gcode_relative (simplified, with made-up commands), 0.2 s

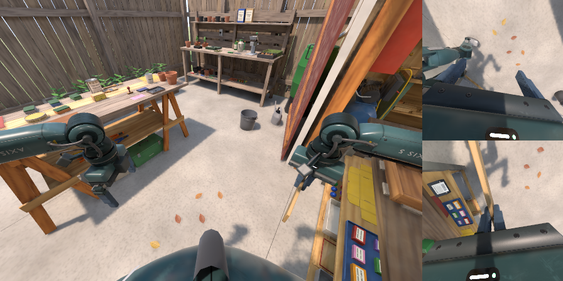R 378 -276 190, 1 0 -100, 64 77 0, 7. L 377 272 188, 0 0 -100, 100 -1 0, 110. Base. Head 0 40. Camera 115 1 586, 77 0 -64, 0 -100 0

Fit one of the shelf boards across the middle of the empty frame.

T1 G91 G1 X0.0 Y0.0 Z0.0 A0.0 B0.0 C0.0 S0.0
M100 (base) 65.1 0.5 -7.1
